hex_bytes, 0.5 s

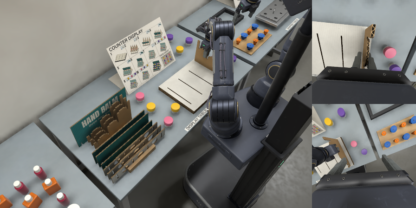R 489 855 1318, -10 98 17, 87 0 49, 110. L 306 1062 1246, -5 100 4, 69 1 73, 17. Base. Camera 1183, 0 78 63, 100 0 0

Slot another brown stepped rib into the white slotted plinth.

7FC7FF7FD80080080000084A7B34A68027FC82DD95800800800
